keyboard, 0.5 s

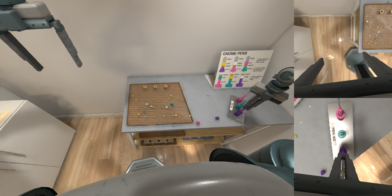R 642 533 343, 0 100 0, 69 0 -73, 10. L -328 210 322, 0 100 0, 98 0 18, 128. Base. Camera 1459, 0 79 62, 100 0 0

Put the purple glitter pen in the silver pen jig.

R> d1 f11 x10
